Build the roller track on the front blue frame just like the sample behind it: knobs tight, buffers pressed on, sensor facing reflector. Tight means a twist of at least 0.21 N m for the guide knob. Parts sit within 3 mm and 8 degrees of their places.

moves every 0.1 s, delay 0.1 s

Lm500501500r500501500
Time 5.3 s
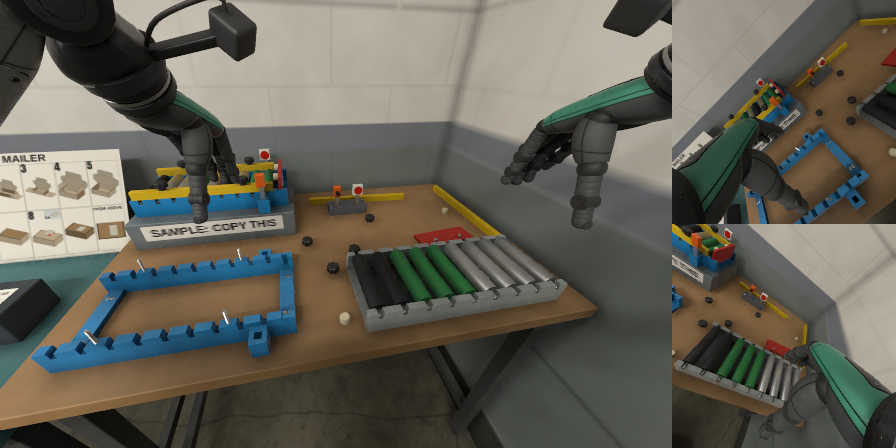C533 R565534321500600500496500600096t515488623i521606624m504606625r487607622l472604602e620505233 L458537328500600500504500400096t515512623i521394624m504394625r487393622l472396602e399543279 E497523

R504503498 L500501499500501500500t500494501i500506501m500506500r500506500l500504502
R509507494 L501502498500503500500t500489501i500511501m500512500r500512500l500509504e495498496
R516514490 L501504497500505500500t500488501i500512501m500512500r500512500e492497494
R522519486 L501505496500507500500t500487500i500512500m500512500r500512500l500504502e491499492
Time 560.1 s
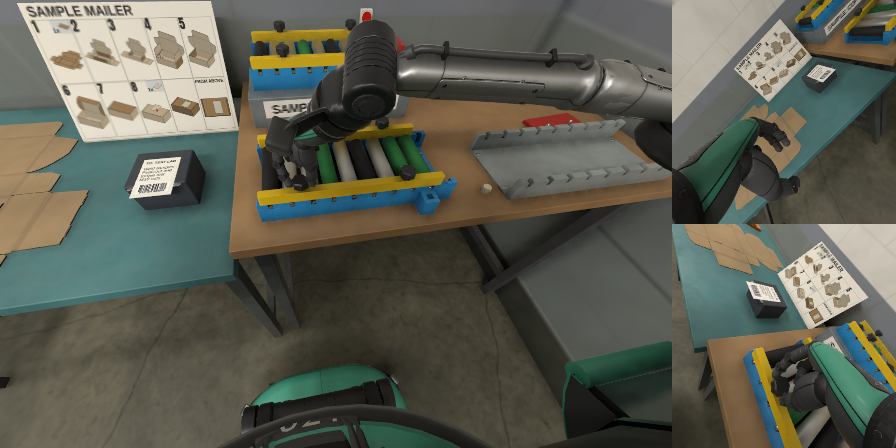C554 R486575327500600500423500564006t501531625i528560626m507545570r490542562l478541556e589527302 L352546257500600501498501400046t515484624i524422626m507423625r490460566l478461559e385553183 E490545

Rt513507498i492493497
Rt512509498i493492497
Rt511510497i495491497
Rt509511497
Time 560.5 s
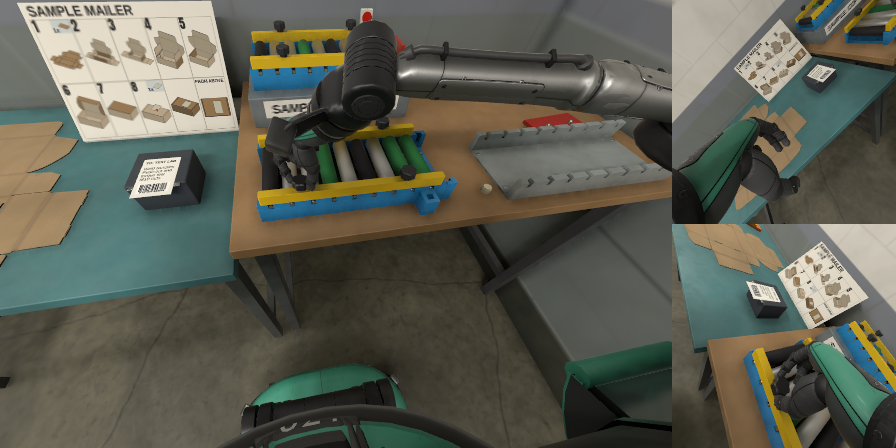C554 R485575327500600500423500564014t510526625i519565626m507545570r490542562l478541556e589527302 L353546257500600501498501400046t515484624i524422626m507423625r490460566l478461559e385553183 E490545

Rt504500499i498501500
Rt502497500i499504500
Rt500496500
Rt495498500i505502500
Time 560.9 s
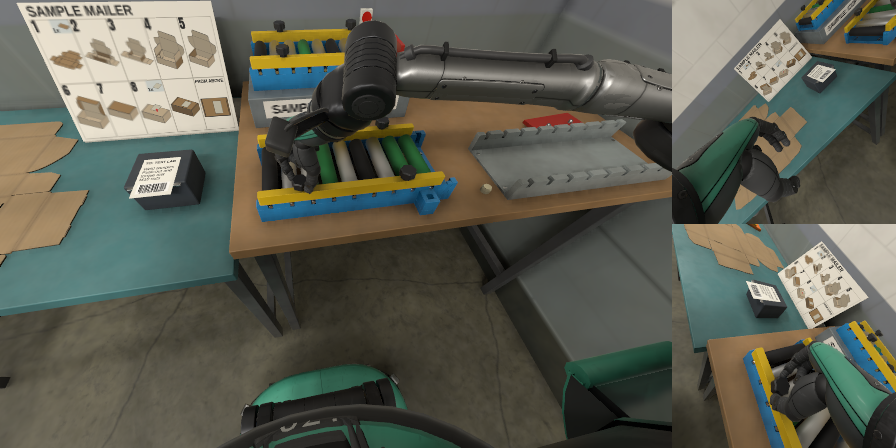C554 R485575327500600500423500564017t516524624i515567626m507545570r490542562l478541556e589527302 L352546257500600501498501400046t515484624i524422626m507423625r490460566l478461559e385553183 E490545

Rt488501500i512499500
Rt484506500i516494500
Rt486508500i513492500
Rt494509500i505491500
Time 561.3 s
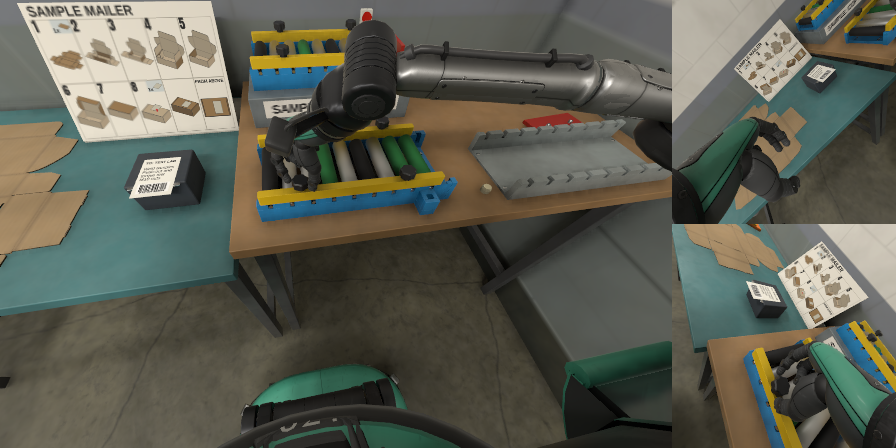C554 R485575327500600500423500564017t505524625i526567626m507545570r490542562l478541556e589527302 L352546257500600501498501400046t515484624i524422626m507423625r490460566l478461559e385553183 E490545

Rt503510499i498491498
Rt508511499i493489497
Rt509507500i494493498
Rt509506500
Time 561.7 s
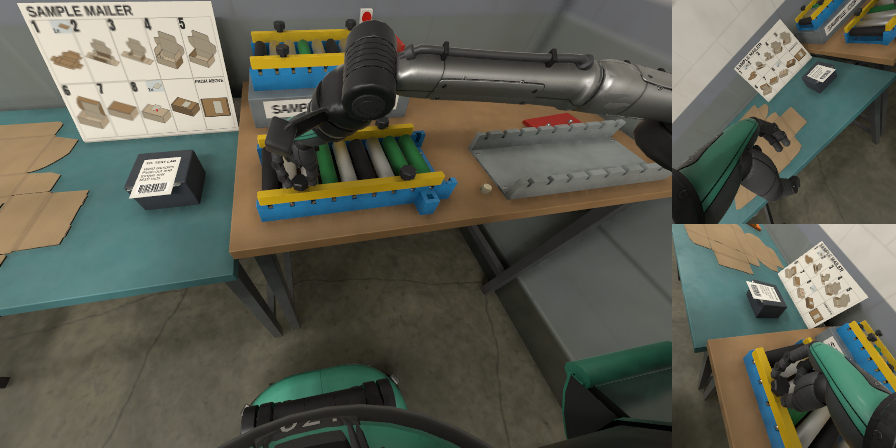C554 R486575327500600500423500564004t500532624i530558625m507545570r490542562l478541556e589527302 L352546257500600501498501400046t515484624i524422626m507423625r490460566l478461559e385553183 E490545

Rt510506500i495494498
Rt510506498i494494497
Rt512507498i493495497
Rt512507498i492494497
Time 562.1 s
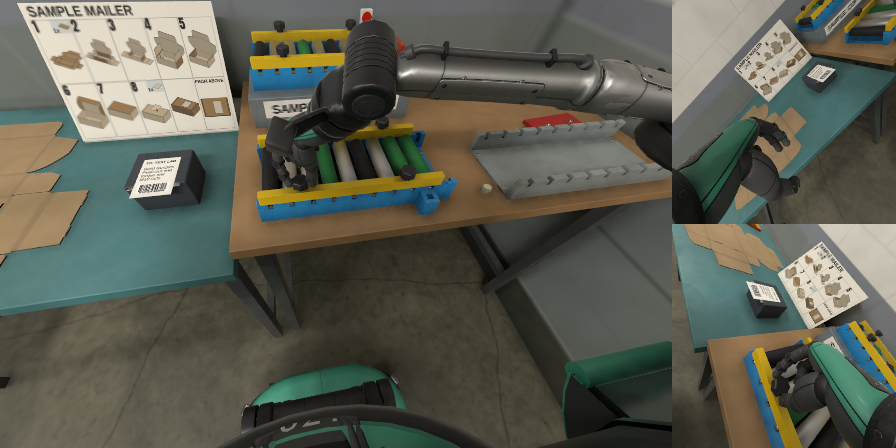C554 R486575327500600500423500564008t503530625i527560626m507545570r490542562l478541556e589527302 L352546257500600501498501400046t515484624i524422626m507423625r490460566l478461559e385553183 E490545

Rt512509498i493493497
Rt511510497i494491497
Rt509511497
Rt505501499i497500500
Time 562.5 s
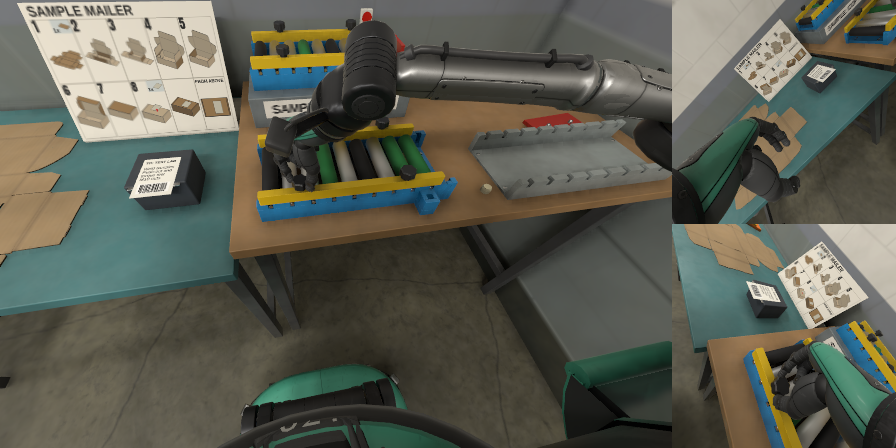C554 R485575327500600500423500564014t512526625i518565626m507545570r490542562l478541556e589527302 L353546257500600501498501400046t515484624i524422626m507423625r490460566l478461559e385553183 E490545

Rt503498500i499503500
Rt502497500i499504500
Rt498497500i502503500
R500500500t490500500i509500500
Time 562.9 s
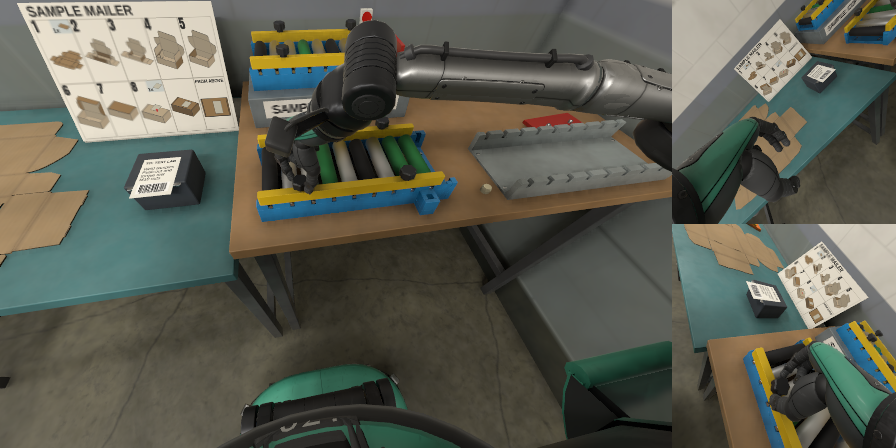C554 R485575327500600500423500564018t517524625i515568626m507545570r490542562l478541556e589527302 L352546257500600501498501400046t515484624i524422626m507423625r490460566l478461559e385553183 E490545

Rt484504500i515496500
Rt484508500i515492500
Rt490509499i508492499
Rt500510499i500491498
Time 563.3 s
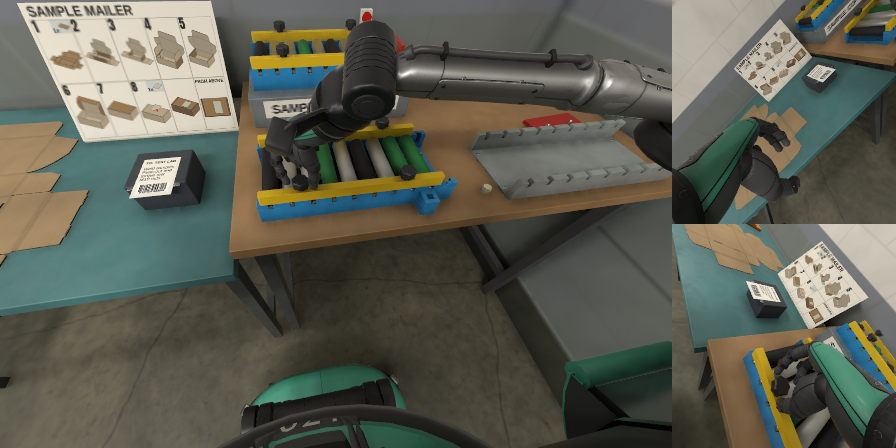C554 R485575327500600500423500564014t502526625i530565626m507545570r490542562l478541556e589527302 L353546257500600501498501400046t515484624i524422626m507423625r490460566l478461559e385553183 E490545

Rt507510499i495490498
Rt509510499i494490498
Rt509507500i495494498
Rt510506500i495494498
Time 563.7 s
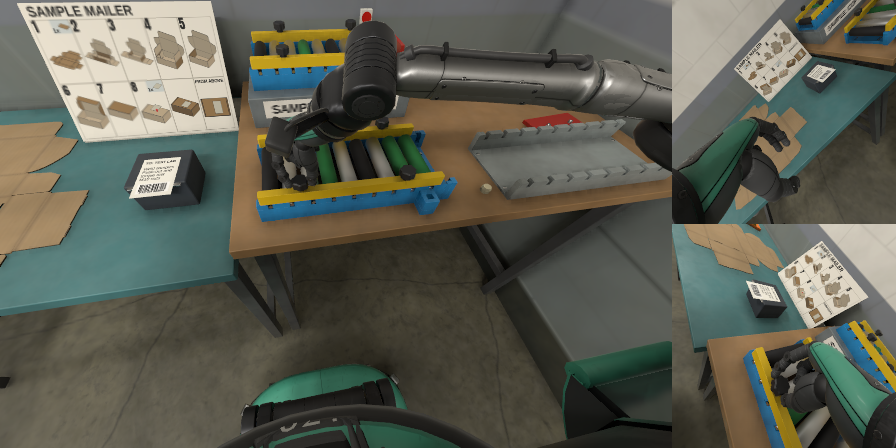C554 R486575327500600500423500564004t500532624i530558625m507545570r490542562l478541556e589527302 L352546257500600501498501400046t515484624i524422626m507423625r490460566l478461559e385553183 E490545

Rt511506499i494495497
Rt512506499i493495498
Rt513507498i493495497
Rt513508498i493493497
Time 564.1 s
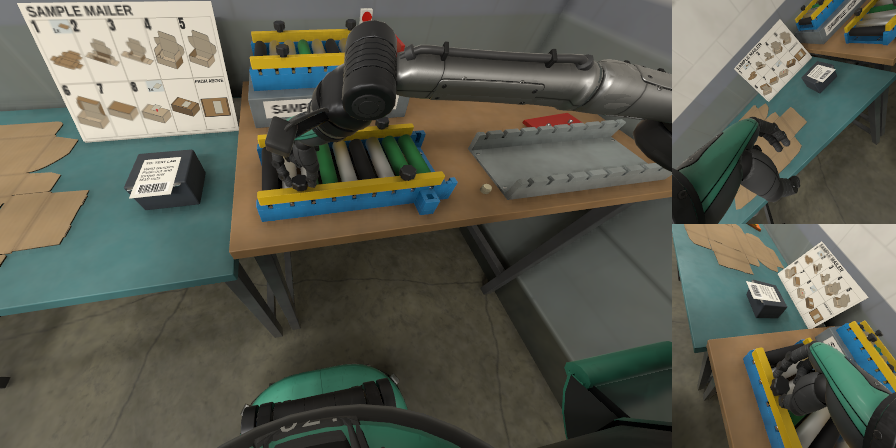C554 R486575327500600500423500564009t503529625i526561626m507545570r490542562l478541556e589527302 L352546257500600501498501400046t515484624i524422626m507423625r490460566l478461559e385553183 E490545

Rt512509497i493492497
Rt511510497
hold
Rt504499500i498502500
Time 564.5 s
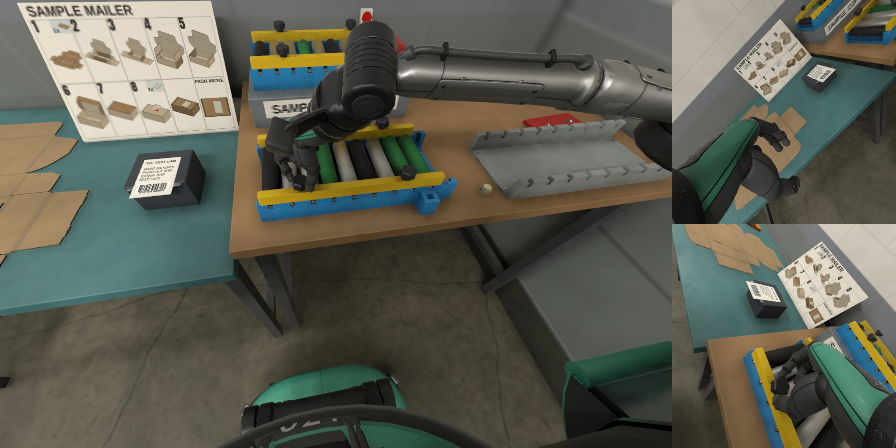C554 R485575327500600500423500564014t513526625i517565626m507545570r490542562l478541556e589527302 L353546257500600501498501400046t515484624i524422626m507423625r490460566l478461559e385553183 E490545

Rt502496500i498505500
Rt500496500i499504500
Rt494498500i506502500
Rt486503500i513497500
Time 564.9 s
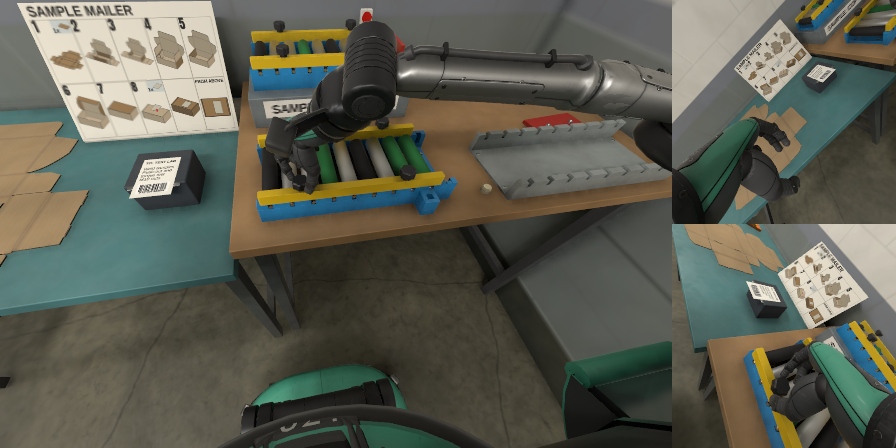C554 R485575327500600500423500564019t516523624i515569626m507545570r490542562l478541556e589527302 L352546257500600501498501400046t515484624i524422626m507423625r490460566l478461559e385553183 E490545

Rt483507500i516493500
Rt488509500i512491500
Rt497509500i504492499
Rt504510499i496490498
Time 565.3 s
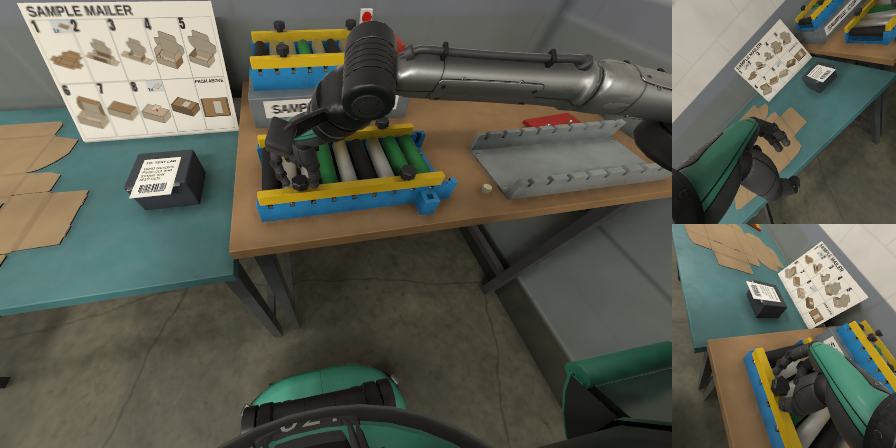C554 R485575327500600500423500564011t499528625i532563626m507545570r490542562l478541556e589527302 L352546257500600501498501400046t515484624i524422626m507423625r490460566l478461559e385553183 E490545

Rt508511499i493490497
Rt509507499
Rt509506500i495494498
Rt510506499i495494498
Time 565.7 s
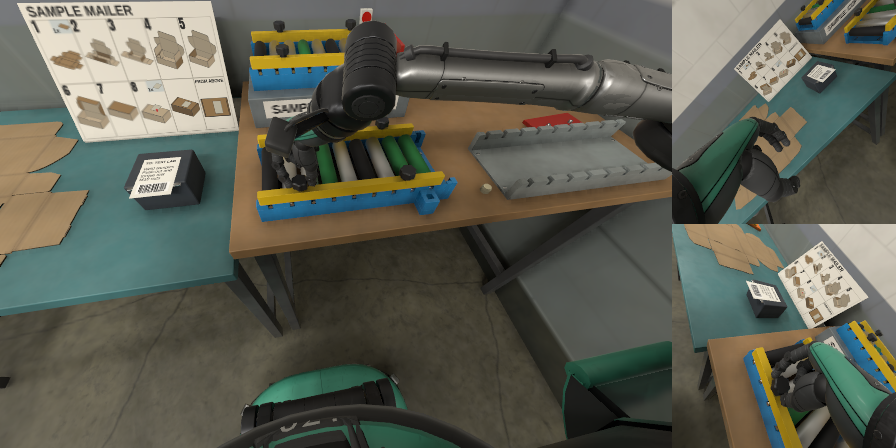C554 R486575327500600500423500564004t500532624i529558625m507545570r490542562l478541556e589527302 L352546257500600501498501400046t515484624i524422626m507423625r490460566l478461559e385553183 E490545

Rt511506499i494495498
Rt512507498i493495497
Rt512508498i492494497
Rt512509498i493493497
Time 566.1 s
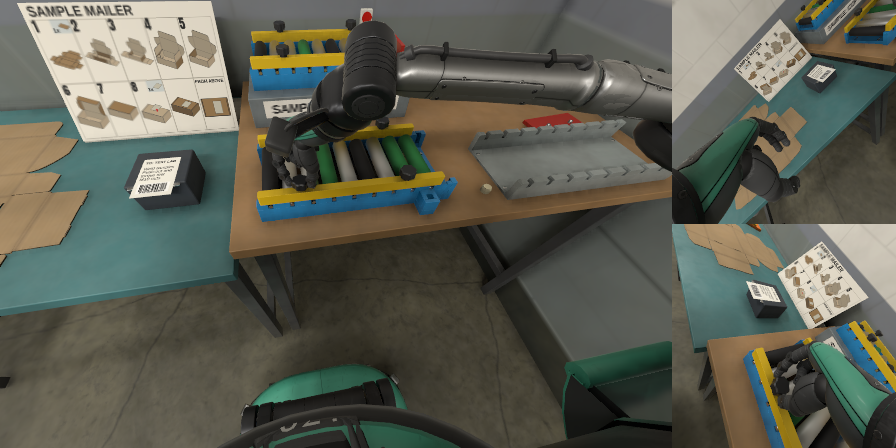C554 R485575327500600500423500564010t505528625i525562626m507545570r490542562l478541556e589527302 L353546257500600501498501400046t515484624i524422626m507423625r490460566l478461559e385553183 E490545

Rt511510497i494491497
Rt510511497
Rt505500499i498500500
Rt503497500i499503500
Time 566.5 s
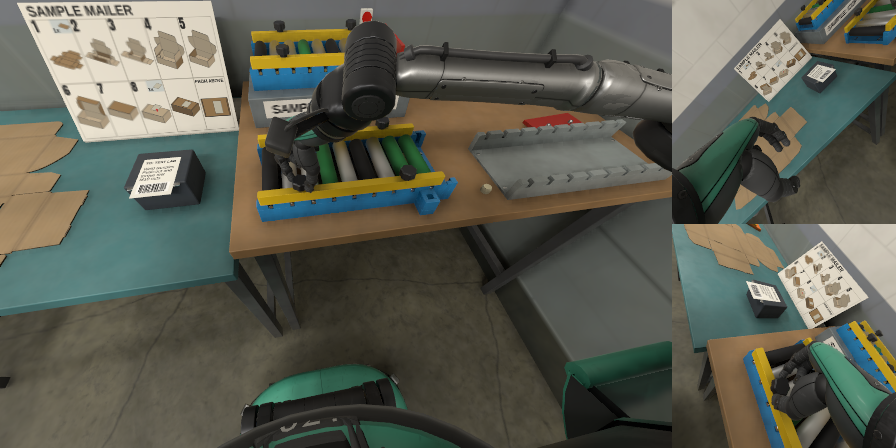C554 R485575327500600500423500564014t514526625i516565626m507545570r490542562l478541556e589527302 L353546257500600501498501400046t515484624i524422626m507423625r490460566l478461559e385553183 E490545

Rt501496500i499504500
Rt496498500i503503500
R500500500t488501500i510499500
Rt483506500i515495500
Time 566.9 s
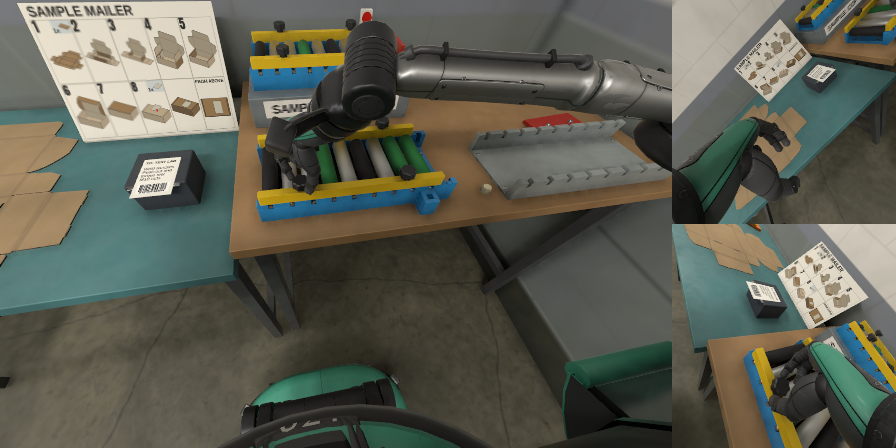C554 R485575327500600500423500564020t516522625i515569626m507545570r490542562l478541556e589527302 L352546257500600501498501400046t515484624i524422626m507423625r490460566l478461559e385553183 E490545

Rt485508500i515492500
Rt493509499i507492499
Rt502510499i499491498
Rt508511499i494489497
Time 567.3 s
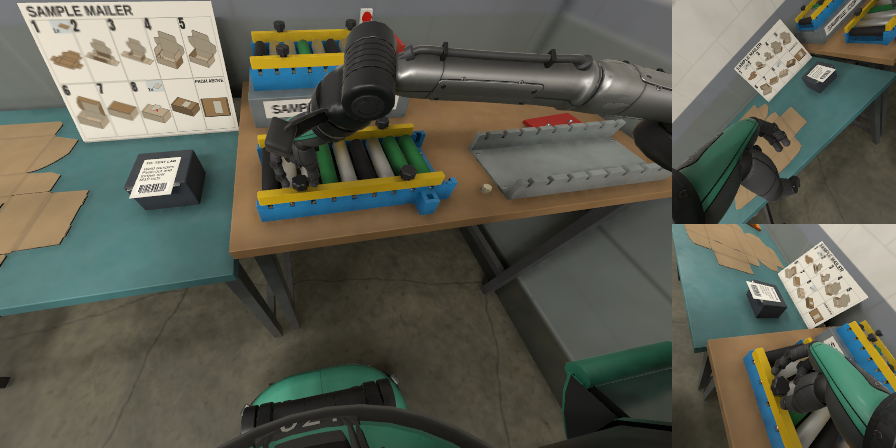C554 R485575327500600500423500564009t498530625i533562626m507545570r490542562l478541556e589527302 L353546257500600501498501400046t515484624i524422626m507423625r490460566l478461559e385553183 E490545

Rt510507500i494492498
hold
Rt510506500i495494498
Rt510506499i494494498
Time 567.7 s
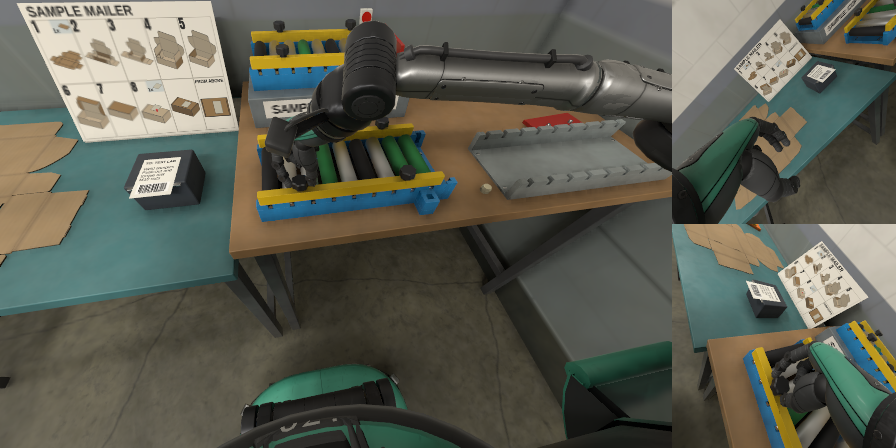C554 R485575327500600500423500564005t501532625i529559625m507545570r490542562l478541556e589527302 L352546257500600501498501400046t515484624i524422626m507423625r490460566l478461559e385553183 E490545

Rt512506498i493495497
Rt512507498i492494497
Rt513508498i493493497
Rt512510498i494492498
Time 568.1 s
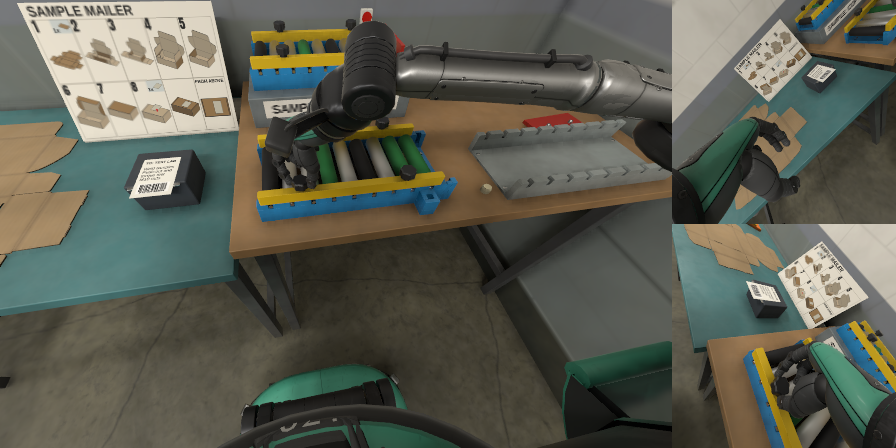C554 R485575327500600500423500564011t506527624i523563626m507545570r490542562l478541556e589527302 L353546257500600501498501400046t515484624i524422626m507423625r490460566l478461559e385553183 E490545

Rt511511497i496491497
Rt505501500i496500500
Rt503499500i498502500
Rt502496500i499504500
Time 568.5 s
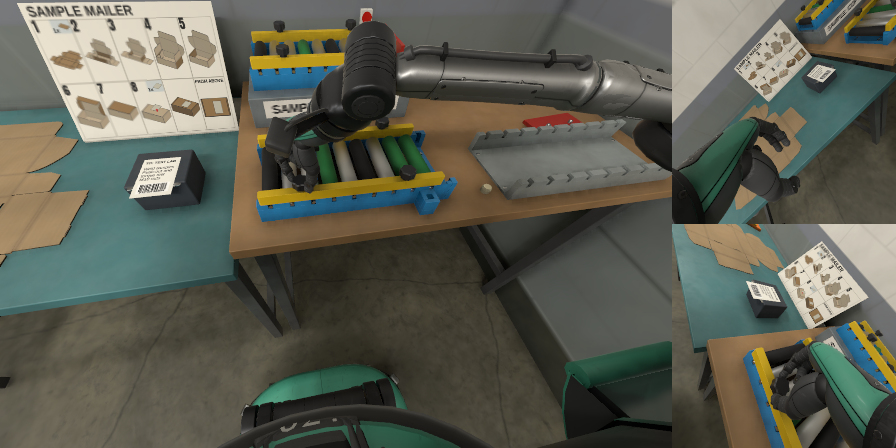C554 R485575327500600500423500564015t515525625i516566626m507545570r490542562l478541556e589527302 L352546257500600501498501400046t515484624i524422626m507423625r490460566l478461559e385553183 E490545

Rt499497499i501503499
Rt492499499i508501499
Rt485504500i514497500
Rt483508500i515493500
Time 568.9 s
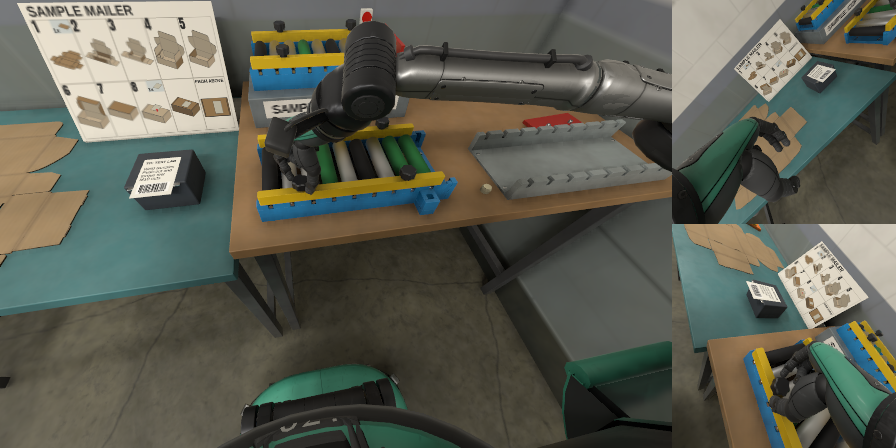C554 R485575327500600500423500564020t514522624i517569625m507545570r490542562l478541556e589527302 L352546257500600501498501400046t515484624i524422626m507423625r490460566l478461559e385553183 E490545

Rt489509500i510492500
Rt498509499i502491499
Rt506510499i496490498
Rt509511499i494490498
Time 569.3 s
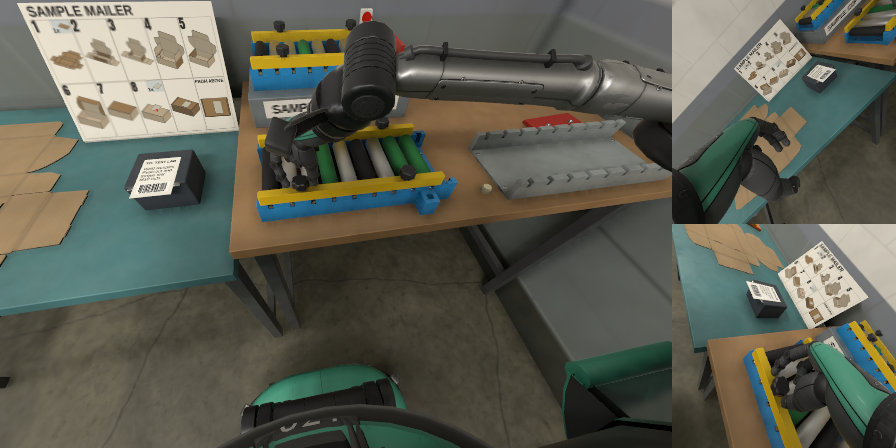C554 R485575327500600500423500564007t498531625i532560625m507545570r490542562l478541556e589527302 L353546257500600501498501400046t515484624i524422626m507423625r490460566l478461559e385553183 E490545

Rt510507500i495493498
Ri495494498
Rt510506499i494495497
Rt511506499i493495498
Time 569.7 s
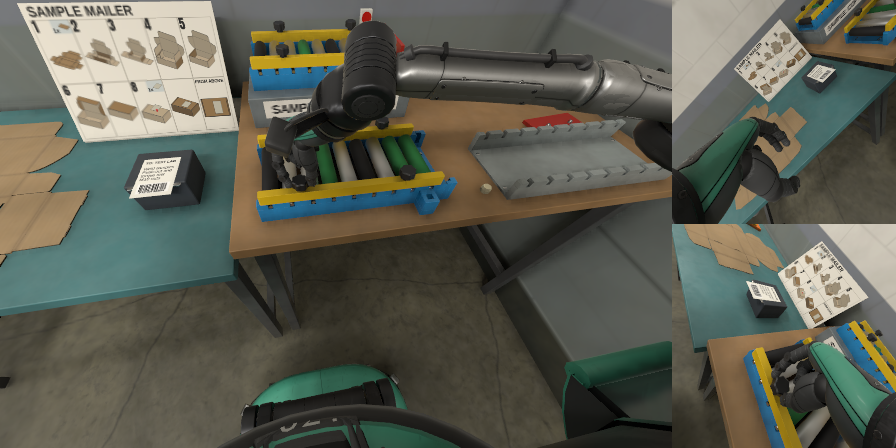C554 R485575327500600500423500564005t501531625i529558625m507545570r490542562l478541556e589527302 L352546257500600501498501400046t515484624i524422626m507423625r490460566l478461559e385553183 E490545

Rt512507498i492495497
Rt513508498i492494498
Rt512509497i493493497
Rt511510497i495491497
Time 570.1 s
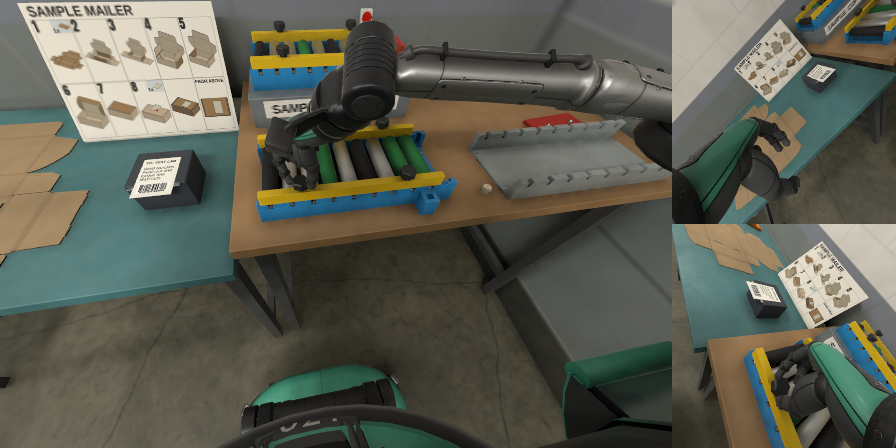C554 R485575327500600500423500564012t507527625i521564626m507545570r490542562l478541556e589527302 L353546257500600501498501400046t515484624i524422626m507423625r490460566l478461559e385553183 E490545

Rt509511497
Rt504500500i498501500
Rt502497500i499504500
Rt500496500i499504500
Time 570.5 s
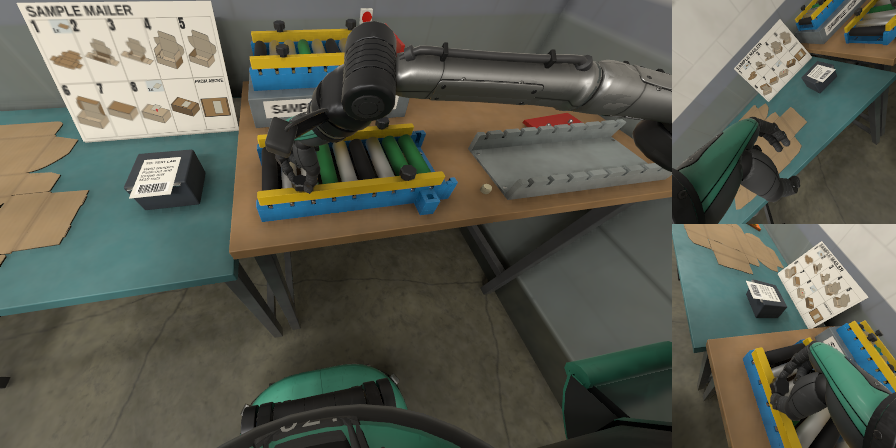C554 R485575327500600500423500564015t516525625i515565626m507545570r490542562l478541556e589527302 L352546257500600501498501400046t515484624i524422626m507423625r490460566l478461559e385553183 E490545

Rt495498500i505502500
Rt488502500i512499500
Rt483506500i516494500
Rt486508500i513492500
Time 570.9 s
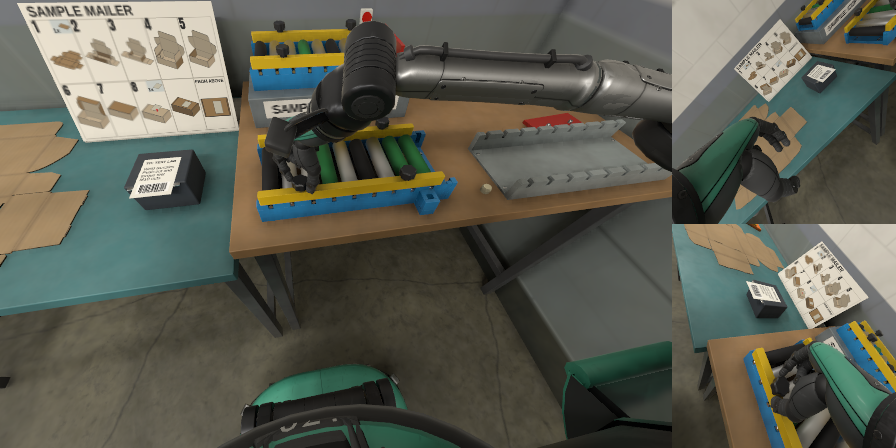C554 R485575327500600500423500564019t511523625i520569626m507545570r490542562l478541556e589527302 L353546257500600501498501400046t515484624i524422626m507423625r490460566l478461559e385553183 E490545

Rt494509499i505492499
Rt503510499i497491498
Rt508511499i493490498
Rt510507500
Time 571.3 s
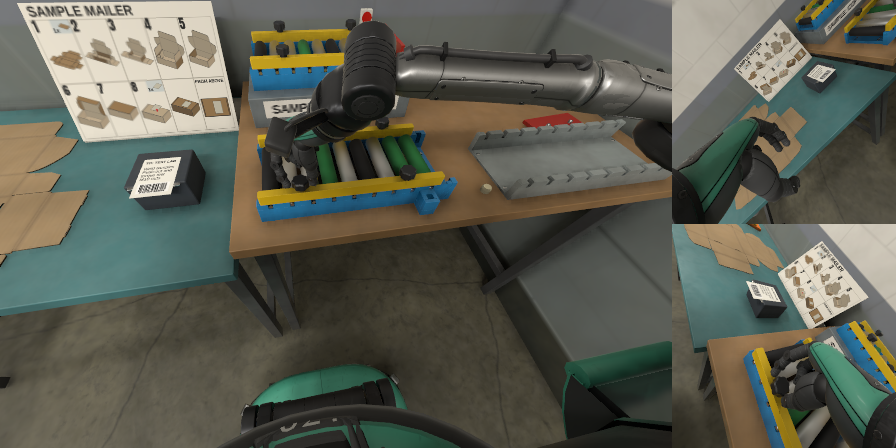C554 R485575327500600500423500564005t498532624i531559625m507545570r490542562l478541556e589527302 L352546257500600501498501400046t515484624i524422626m507423625r490460566l478461559e385553183 E490545

Ri496494498
Rt510506499i495494497
Rt511506499i494494497
Rt512507498i493495497
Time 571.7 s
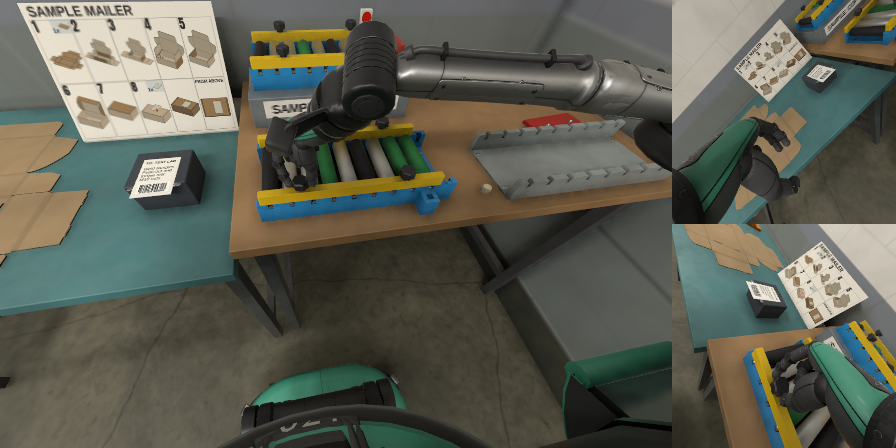C554 R485575327500600500423500564006t501531625i528559625m507545570r490542562l478541556e589527302 L352546257500600501498501400046t515484624i524422626m507423625r490460566l478461559e385553183 E490545

Rt513507498i493494497
Rt512509497i493493497
Rt512510498i494492498
hold
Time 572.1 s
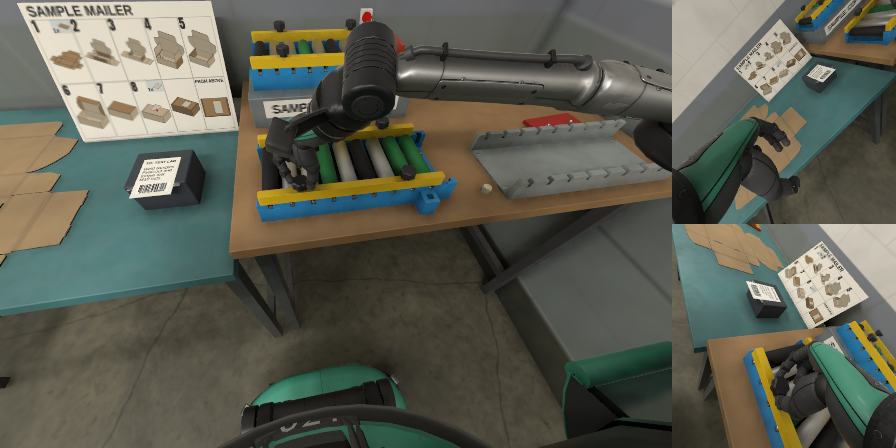C554 R485575327500600500423500564013t509527625i520564625m507545570r490542562l478541556e589527302 L352546257500600501498501400046t515484624i524422626m507423625r490460566l478461559e385553183 E490545

Rt505501500i497500500
Rt503498500i498503500
Rt502496499i499504499
Rt498497499i502503499
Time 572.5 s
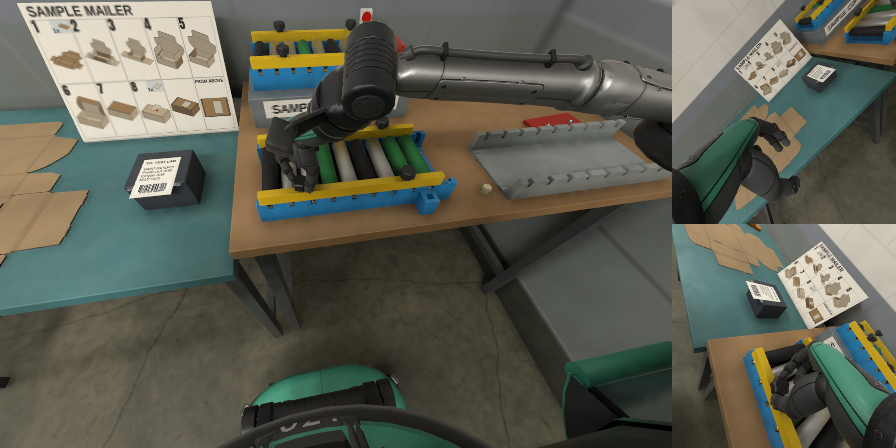C554 R485575327500600500423500564016t515525625i515567626m507545570r490542562l478541556e589527302 L352546257500600501498501400046t515484624i524422626m507423625r490460566l478461559e385553183 E490545

Rt490500500i509500500
Rt484504500i515496500
Rt484508500i515492500
Rt492509500i509492500
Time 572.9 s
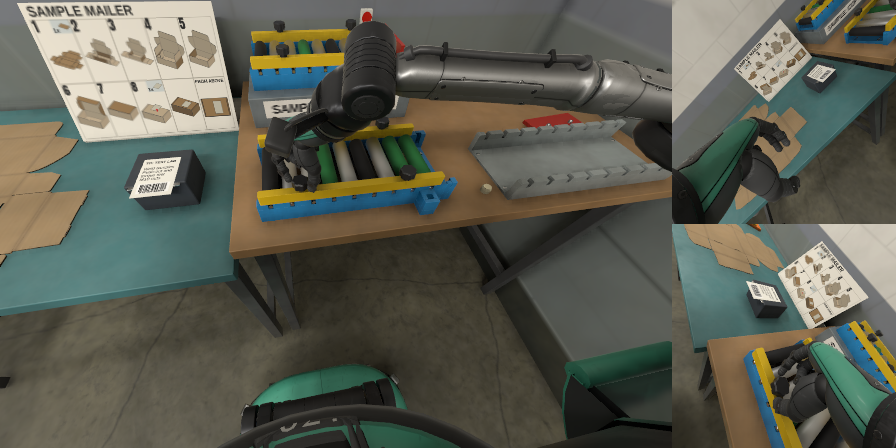C554 R485575327500600500423500564018t507523625i524568626m507545570r490542562l478541556e589527302 L352546257500600501498501400046t515484624i524422626m507423625r490460566l478461559e385553183 E490545

R500500500t500510500i500491499
Rt507511499i495490498
Rt509511499i494490498
Rt509507500i495494499
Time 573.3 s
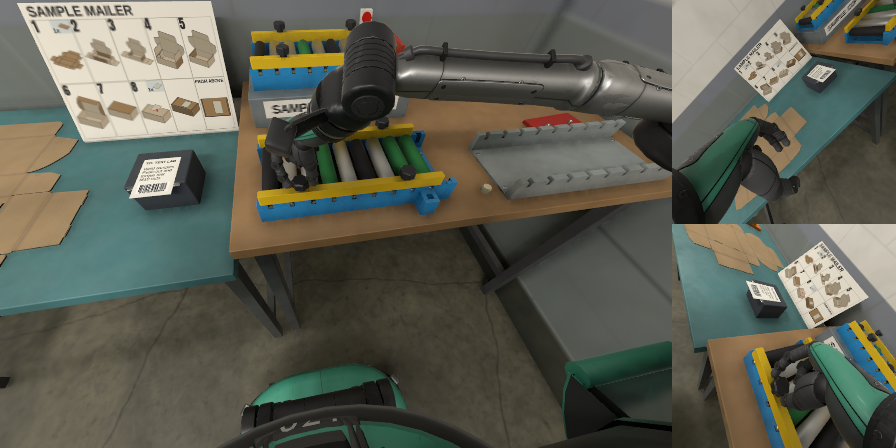C554 R485575327500600500423500564004t499532625i530558625m507545570r490542562l478541556e589527302 L352546257500600501498501400046t515484624i524422626m507423625r490460566l478461559e385553183 E490545

Rt510506500i495494498
Rt511506499i494495497
Rt512506498i494495497
Rt512507498i492495497
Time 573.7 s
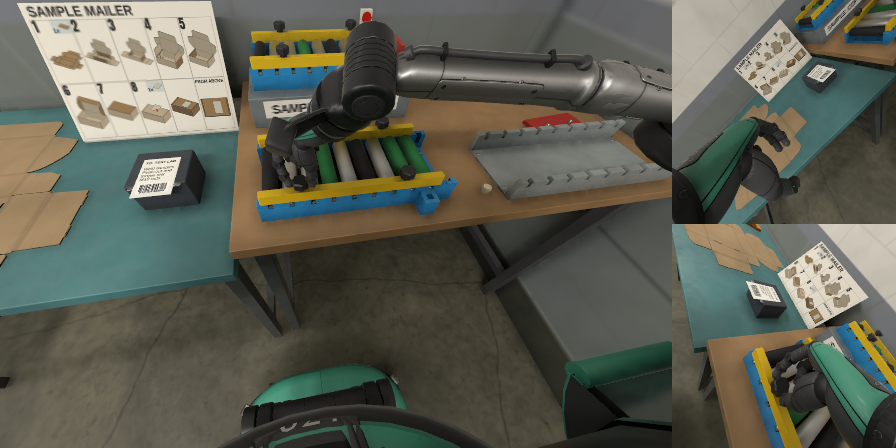C554 R485575327500600500423500564007t502530625i528560626m507545570r490542562l478541556e589527302 L352546257500600501498501400046t515484624i524422626m507423625r490460566l478461559e385553183 E490545

Rt513508497i493494497
Rt512509497i493492497
Rt510511497
Rt508511498i497490498
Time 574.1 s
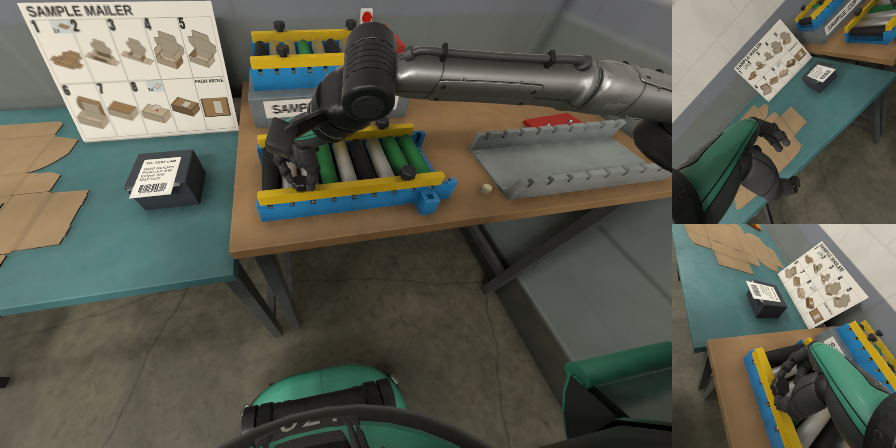C554 R485575327500600500423500564014t511526624i519564625m507545570r490542562l478541556e589527302 L352546257500600501498501400046t515484624i524422626m507423625r490460566l478461559e385553183 E490545

Rt504499500i498502500
Rt503497500i499504500
Rt500497500i500504500
Rt493498500i506502500
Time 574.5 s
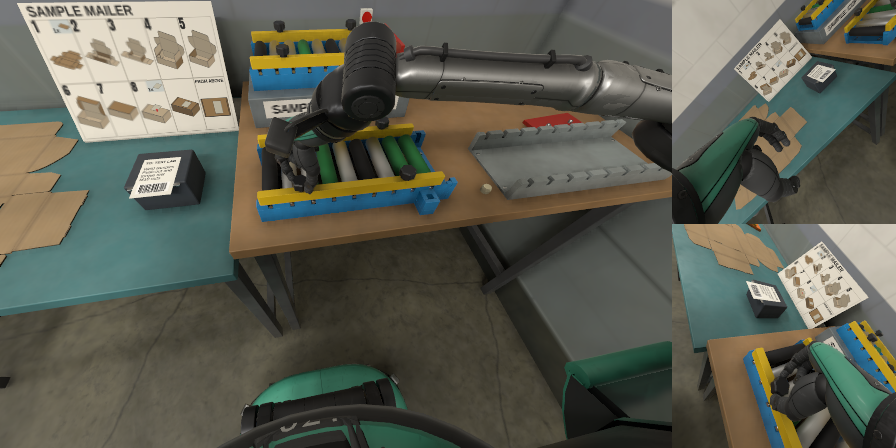C554 R485575327500600500423500564017t516524625i515567626m507545570r490542562l478541556e589527302 L352546257500600501498501400046t515484624i524422626m507423625r490460566l478461559e385553183 E490545

Rt486502500i513498500
Rt483507500i516493500
Rt488509500i512492500
Rt497509499i504491499
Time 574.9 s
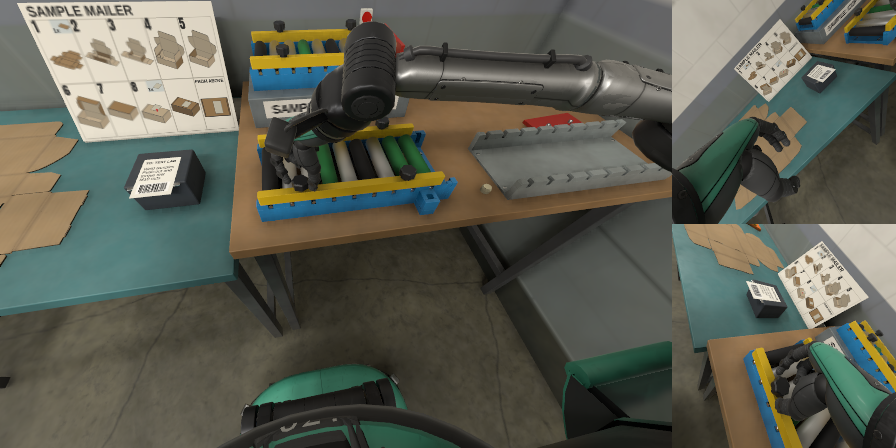C554 R485575327500600500423500564016t503525625i528567626m507545570r490542562l478541556e589527302 L352546257500600501498501400046t515484624i524422626m507423625r490460566l478461559e385553183 E490545

Rt505510499i496490498
Rt508511499i493489497
Rt509507500i494493498
Rt509507500i495494498
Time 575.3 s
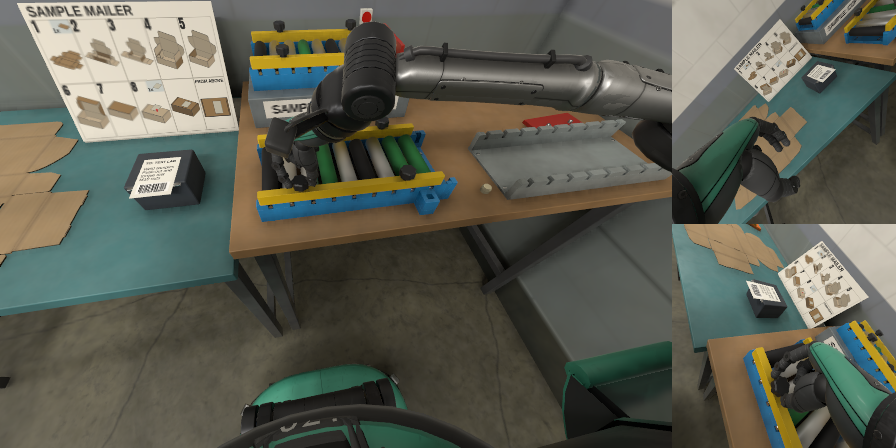C554 R485575327500600500423500564004t499532624i530558625m507545570r490542562l478541556e589527302 L352546257500600501498501400046t515484624i524422626m507423625r490460566l478461559e385553183 E490545

Rt510506499i494495498
Rt511507498i494495497
Rt512507498i493495497
Rt512508498i493494497
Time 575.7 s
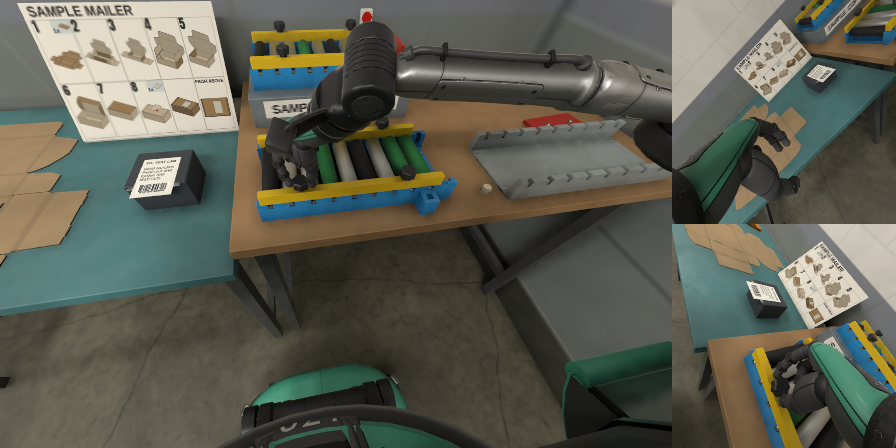C554 R485575327500600500423500564009t503529625i526561626m507545570r490542562l478541556e589527302 L352546257500600501498501400046t515484624i524422626m507423625r490460566l478461559e385553183 E490545

Rt512509498i493493498
Rt511510497i494491497
Rt510511497
Rt504500500i498500500
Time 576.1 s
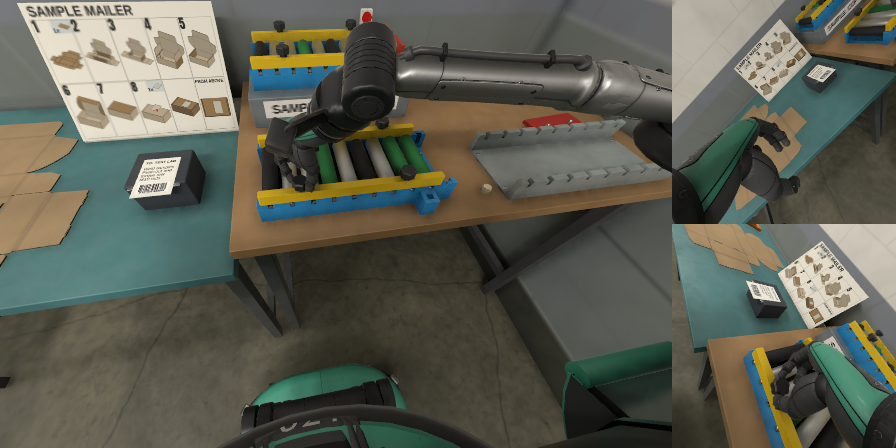C554 R485575327500600500423500564014t512526625i517565626m507545570r490542562l478541556e589527302 L352546257500600501498501400046t515484624i524422626m507423625r490460566l478461559e385553183 E490545

Rt502497500i499504500
Rt501497500i500504500
Rt496498499i503503499
Rt489501500i511500500
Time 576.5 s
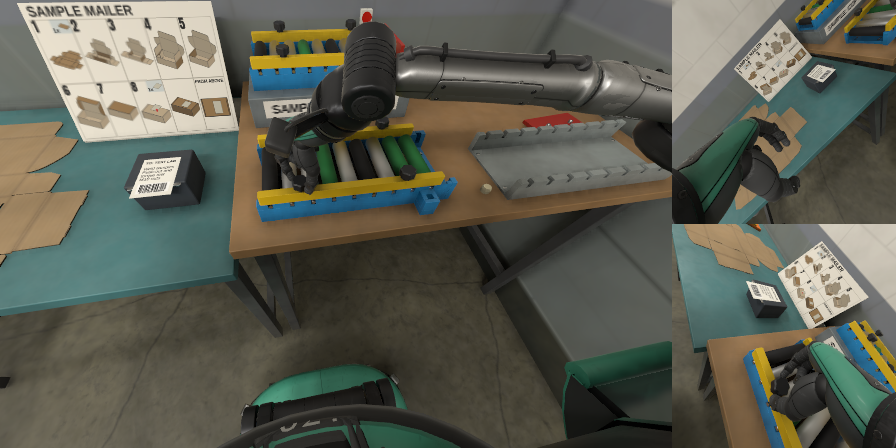C554 R485575327500600500423500564018t517523625i515568626m507545570r490542562l478541556e589527302 L352546257500600501498501400046t515484624i524422626m507423625r490460566l478461559e385553183 E490545

Rt483505500i515495500
Rt485508500i515492500
Rt493509500i507491500
Rt502510500i499491499
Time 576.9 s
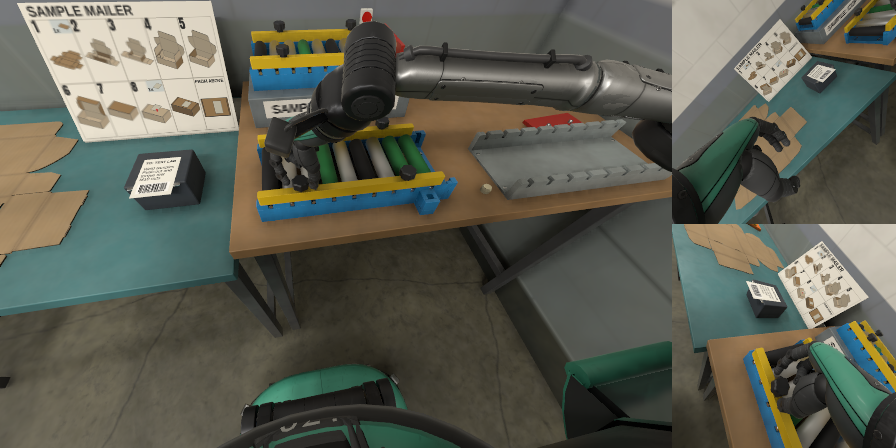C554 R485575327500600500423500564013t500526625i530565626m507545570r490542562l478541556e589527302 L352546257500600501498501400046t515484624i524422626m507423625r490460566l478461559e385553183 E490545

Rt507511499i493490498
Rt510508500i494492498
Rt509507499i495494498
Rt510506499
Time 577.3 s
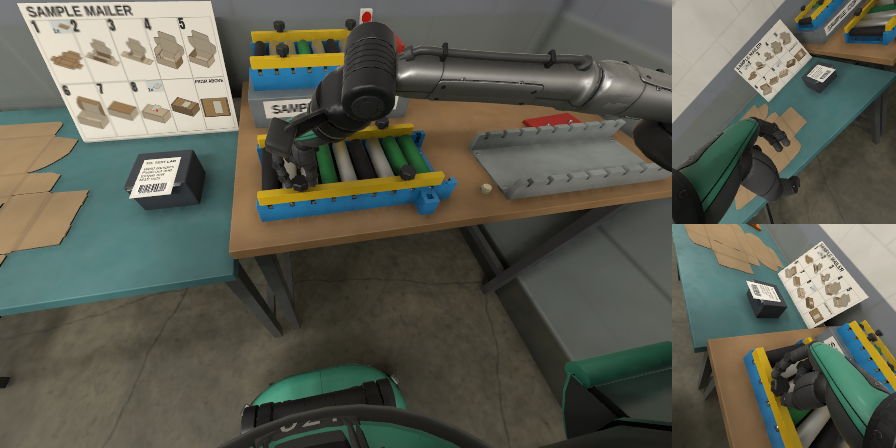C554 R485575327500600500423500564004t500532625i529558626m507545570r490542562l478541556e589527302 L352546257500600501498501400046t515484624i524422626m507423625r490460566l478461559e385553183 E490545

Rt510507498i494495497
R500500500t511507498i493495497
Rt512508498i492495497
Rt512508498i493493497
